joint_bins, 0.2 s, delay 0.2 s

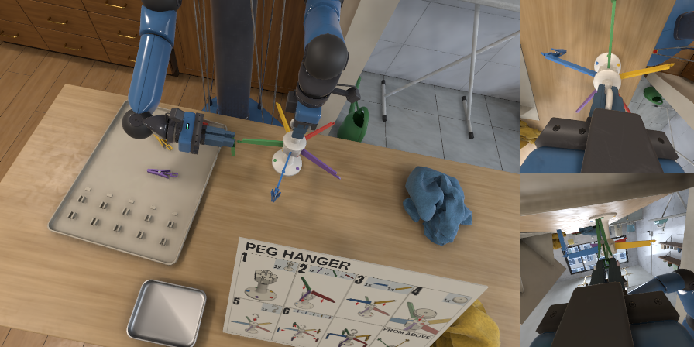R joints 22 1 68 79 -92 68, 445 -129 923, 27 95 -17, -96 27 0, 10. L joints -24 17 94 0 -111 -89, 493 34 987, 0 0 -100, -93 38 0, 11. Torso joints 806. Camera 852 -205 1556, -41 19 -89, 24 97 9

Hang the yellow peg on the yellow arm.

125 128 129 129 130 129 1 128 128 128 128 128 128 0 128
